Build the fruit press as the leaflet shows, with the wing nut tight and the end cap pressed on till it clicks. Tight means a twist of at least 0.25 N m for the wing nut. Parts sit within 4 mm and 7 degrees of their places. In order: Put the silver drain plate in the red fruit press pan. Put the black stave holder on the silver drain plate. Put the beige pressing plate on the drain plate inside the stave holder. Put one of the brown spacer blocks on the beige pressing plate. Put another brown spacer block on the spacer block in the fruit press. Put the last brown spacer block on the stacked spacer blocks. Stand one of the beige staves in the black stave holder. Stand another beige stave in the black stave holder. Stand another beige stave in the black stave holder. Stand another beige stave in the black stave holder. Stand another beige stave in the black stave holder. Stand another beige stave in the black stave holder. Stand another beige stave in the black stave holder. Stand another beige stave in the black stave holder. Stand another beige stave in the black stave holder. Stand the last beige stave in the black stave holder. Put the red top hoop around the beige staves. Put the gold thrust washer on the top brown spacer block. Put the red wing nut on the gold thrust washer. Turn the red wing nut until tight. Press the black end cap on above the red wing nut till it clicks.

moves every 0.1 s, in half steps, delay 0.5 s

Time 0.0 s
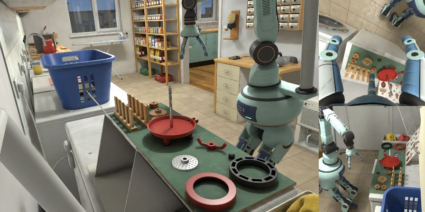C520 R538548574500600500538500407142t500418647i571541647m429541647e618455559

hold
B503502500
B510508500
B520516500
B530524500
B535528500
B538531500
B538530500
B534527500
B527522500
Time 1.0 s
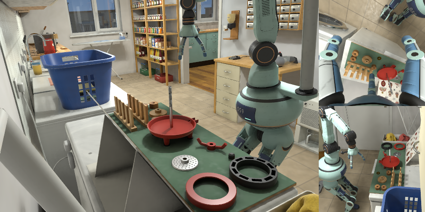C520 R534548568500600500538500407142t500418647i571541647m429541647e615455554

B518515500
B508506500
hold
hold
hold
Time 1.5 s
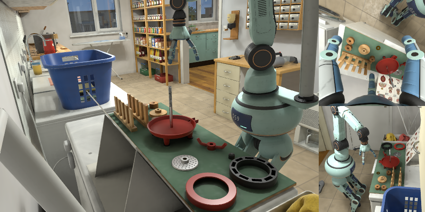C520 R522548546500600500538500407142t500418647i571541647m429541647e603455532

hold
hold
hold
hold
hold
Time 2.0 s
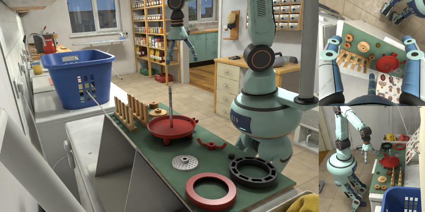C520 R520548542500600500538500407142t500418647i571541647m429541647e600455527

R500484485t500503500i497498500m503498500
R501472463t500512500i490494500m510494500
R503494426i490494500m510494500
R505526393t500510499i491495499m509495499
R503542376t500507499i491495499m509495499
R502546373t500506500i490495500m510495500
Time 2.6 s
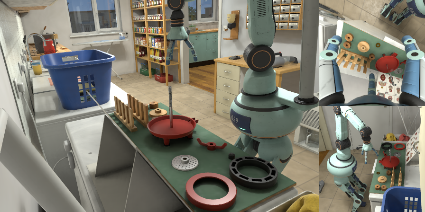C520 R519548541500600500538500407142t500418647i571541647m429541647e600455527

R501548371t500505500i489494500m511494500
R502548368t500506500i489494500m511494500
R502546368t500507500i490494500m510494500
R502544368t500508500i490494500m510494500
R501546371t500509500i490494500m510494500
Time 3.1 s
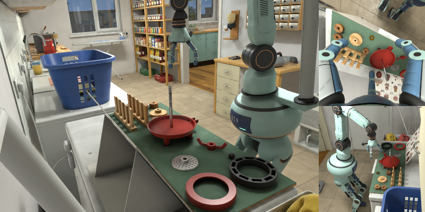C520 R520550519500600501538501407117t500433646i557533647m443533647e600455527

R498548370t500509500i490494500m510494500
R493550374t500509500i490494500m510494500
R490554375t500512500i490494500m510494500
R487556378t500512500i490495500m510494500
R483560380t500512500i496498500m504497500
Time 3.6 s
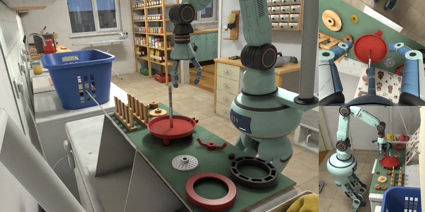C520 R520562484500600501538501407086t500443646i542524647m458524647e587458520

R483562386t500512500i496498500m504498500
R483570391t500502500i497498499m503498499
R486580420t500508498i486491495m514492495
R492586452t500503499i497498499m503498499
R495572476t500513497i489493495m512493495
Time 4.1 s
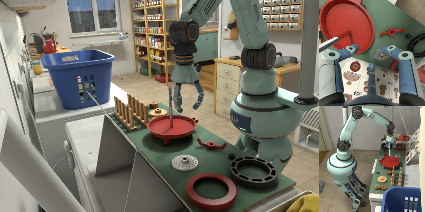C520 R519576449500600501538501407053t500459646i527516647m473516647e572469501

R496548491t500501501i507504502m493504502
R499526496
Rt500496502
Rm496502502
Ri501501501m499501501
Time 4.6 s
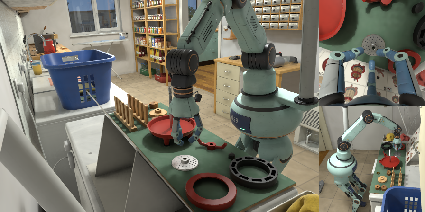C520 R515596425500600501538501407029t500472645i517510644m483510644e561486481

hold
hold
R500516500
R502532499
R501534497
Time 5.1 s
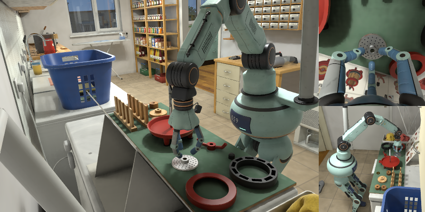C520 R515603424500600500538500407038t500473647i524513646m476513647e559490479

R501526497
R502514499
R500504500
hold
hold
Rt500505500i496497500m504497500
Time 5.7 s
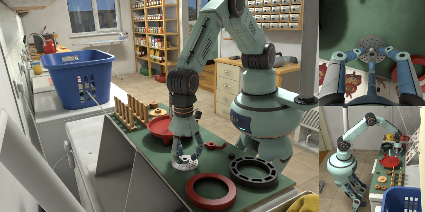C520 R515608423500600500538500407038t500473647i523514647m477514647e558492477

hold
Rt500505500i496497500m504497500
Rt500505500i495498500m505498500
Rt500505500i495498500m505498500
Rt500505500i495498500m505498500
Rt500501500i499500500m505497500
Rt500502499i496498498m503498498
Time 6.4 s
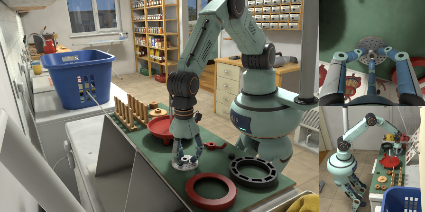C520 R515610423500600500538500407032t500476647i521512647m479512647e558493477

Rt500506497i492495496m507496496
Rt500508496i489494494m509494494
Rt500506497i492495496m507495496
hold
Rm508496497
Rt500507497m508496496
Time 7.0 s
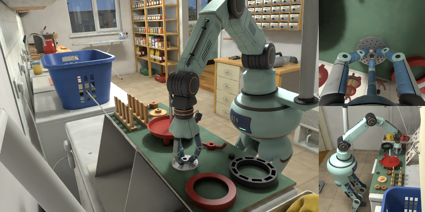C520 R515609423500600500538500407022t500481647i517510647m484509647e558493477

hold
Ri492495496m509495496
hold
R500484500i491495496
R500456500
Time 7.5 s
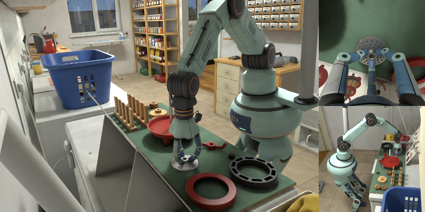C520 R515610423500600500538500407021t500482646i516509646m484509646e558493477

R501420502t500508497m509494495
R499390503i490495495m510494495
R497374514i489494495
R495370532500498500500
R492386557
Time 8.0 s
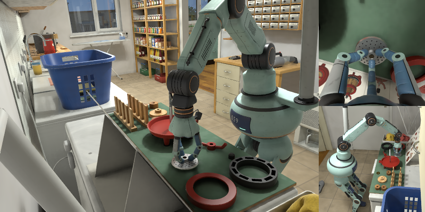C520 R515607423500600500538500407020t500482646i516509646m485509646e558493477

R487402582
R484422601501498497500
R483432610
R481436615502498499500
R481440615
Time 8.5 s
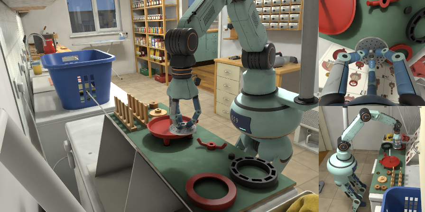C520 R514576428499600499538500408020t500482646i516509646m484509646e565479487

R481452604
R483470593
R486498563
R495522532
R498528507
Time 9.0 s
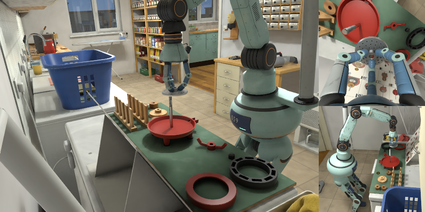C520 R510557454500600499540499408020t500482646i515509646m484509646e574466506

R500516500
hold
hold
hold
hold
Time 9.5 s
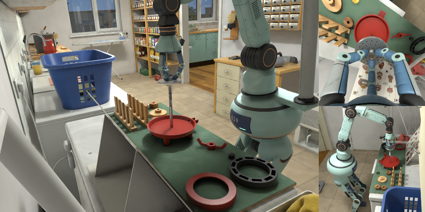C520 R507553474500600499540499408020t500482646i515509646m484509646e578462515

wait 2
R500502500
R501506497501500502500
R501510497
R501510497501500502500
R500512500
R500510500
R500510500
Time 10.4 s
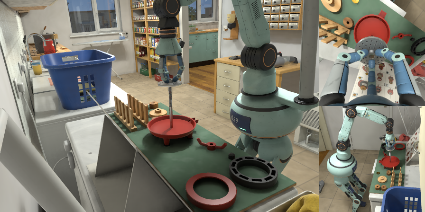C520 R507555474500600500540500408020t500482646i515509646m484509646e577462515

hold
hold
hold
R500516500495500498500t500509496i490495495m511493494
R500532500489500494500
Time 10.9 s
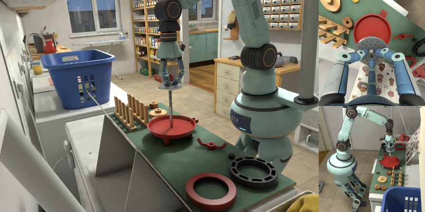C520 R507558474499600500540501408020t500482646i515509646m484509646e577462514

R499542503479500489500
R500542504466498485500
R500542506462500485500
R498544505462500485500
R498546505463500482500
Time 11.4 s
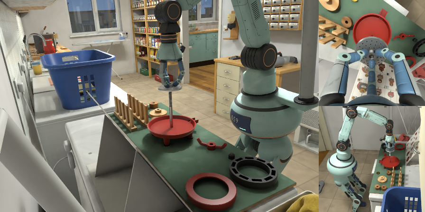C520 R507560473500600499540499408020t500482646i515509646m484509646e576463514

R497550503464500484500
R498554501477500490500
R500554500490500497500
R501556497
R501558497
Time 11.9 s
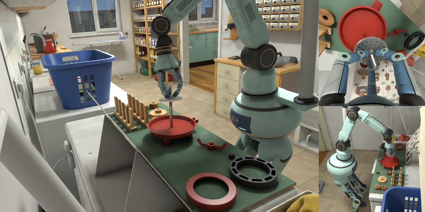C520 R507571474512595471538469413020t500483645i515509646m483510647e569465516

R501556497
R501552497
R501542497
R501532497
R501518497
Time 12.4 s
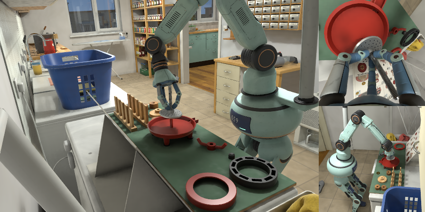C520 R506585475519587455535451420013t500484645i511506644m487508645e558472517

hold
hold
R500500500
hold
hold
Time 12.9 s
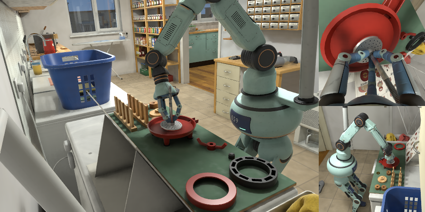C520 R506597475519587455535451420013t500484645i511506644m487508645e551477516

hold
R500500500i496497498
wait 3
Rt500504498i497498499m506495497
Rt500501500i499499500m502499499
Rt500499500i501501500m499501500
Rt500496500i503502500m497502500
Rt500494500i505503500m495503500
Rt500492500i508505501m493504500
Rt500494501i508504502m494503501
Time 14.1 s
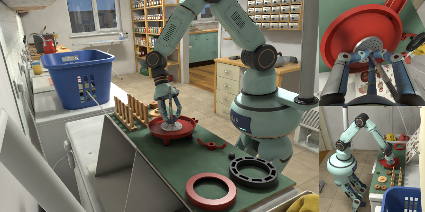C520 R506597475519587455535451420013t500484645i511506644m487508646e551478516

Ri506503502
R500494500t500497502
R500472500t500497502i502501501
R499442498
R498406501503500501500
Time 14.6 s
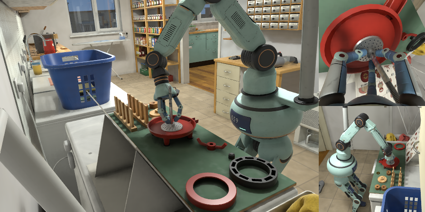C520 R506597475519587455535451420025t500478645i516509644m482511646e551478516

R501380502504500500500t500500499
R503372501507500502500
R502372499512500504500
R504372494515500505500
R512378482517500506500
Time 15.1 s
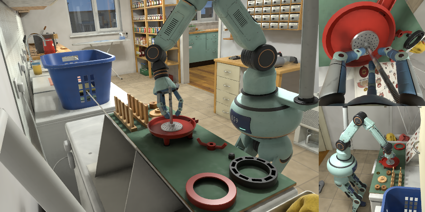C520 R506588475518587455535451420035t500474647i522512646m479512646e554475516

R533418453517500506500
R555466421517500506500
R566510405517500506500
R573540401517500506500
R573552401516500507500
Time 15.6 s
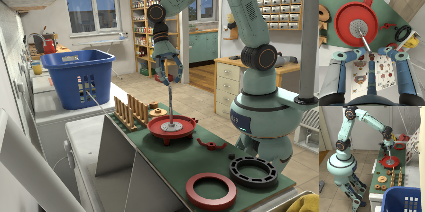C520 R507553475514592464537462415035t500474646i522512647m478512647e573463520

R571552401516500507500
R570554404516500507500
R569556406516500507500
R570556406516500507500
R570552406516502507500
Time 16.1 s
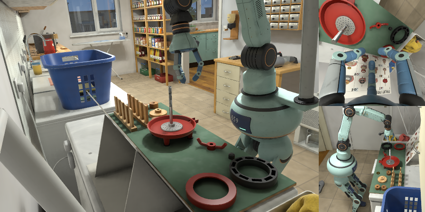C520 R523552452508598481538480410035t500474646i522512647m478512647e583460515

R573552402516502507500
R572552405516500507500
R573554402516500507500
R569558406515502505500
R563568413512500504500
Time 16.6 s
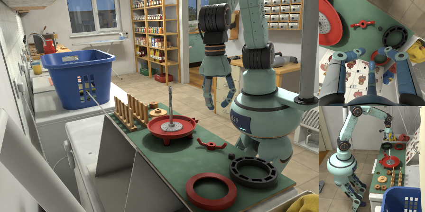C520 R542567427501600497539497408035t500474646i522512647m478512647e581465499

R555576427508500503500
R540582448505500502500
R521580472503500501500
R508562488
R503542497
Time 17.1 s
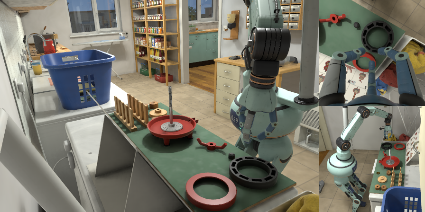C520 R561582401495599514538515408035t500474646i522512647m478512647e584481471

R500518500
R500506500
hold
hold
hold
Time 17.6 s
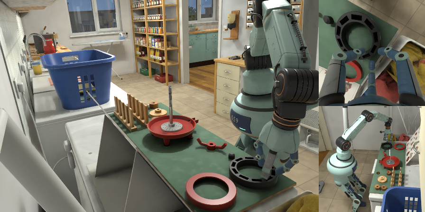C520 R569601391493598518537519409035t500474646i522512647m478512647e587499455

R499516498
R500532496
R500534496
R501528497
R500514500
R500504500
hold
